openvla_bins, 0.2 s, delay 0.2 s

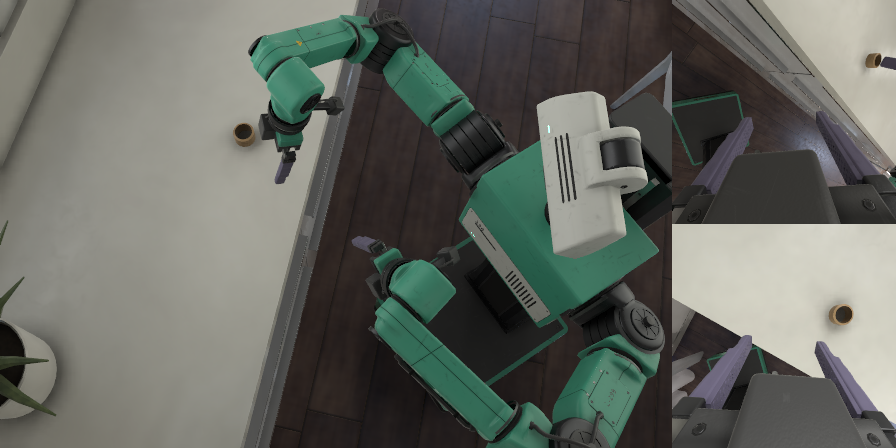R -111 -124 1128, -23 34 91, -23 -93 29, 80. L 60 69 1059, -26 -9 96, -47 -85 -21, 80. Camera 2074, 0 -33 -94

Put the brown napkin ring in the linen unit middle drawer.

114 113 148 125 122 147 255 112 115 159 150 115 133 255
